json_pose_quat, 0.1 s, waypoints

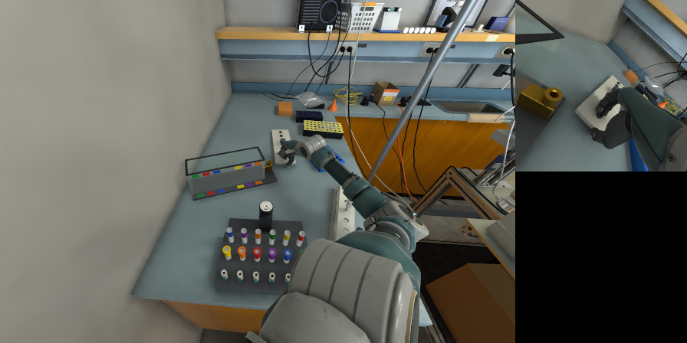R 406 -675 25, 20 -13 -97, 78 -57 24, 32, tips 15 24 124, 24 71 125, 6 72 125, -10 42 57, -22 41 51. Base. Head -52 43. Camera 102 -72 563, 45 -58 -68, -79 -62 0
{"arm": {"position": [0.406, -0.675, 0.025], "rotation": [0.105, 0.886, 0.449, 0.057], "gripper": 0.032, "thumb": [0.015, 0.024, 0.124], "index": [0.024, 0.071, 0.125], "middle": [0.006, 0.072, 0.125], "ring": [-0.010, 0.042, 0.057], "little": [-0.022, 0.041, 0.051]}, "base": [0.000, 0.000, 0.000], "head": [-0.908, 0.743]}

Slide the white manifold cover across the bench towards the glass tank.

{"arm": {"position": [0.360, -0.650, 0.024], "rotation": [0.099, 0.889, 0.443, 0.054], "gripper": 0.017, "thumb": [0.017, 0.033, 0.122], "index": [0.023, 0.065, 0.124], "middle": [0.006, 0.067, 0.124], "ring": [-0.011, 0.043, 0.056], "little": [-0.021, 0.041, 0.052]}, "base": [0.000, 0.000, -0.001], "head": [-0.898, 0.741]}
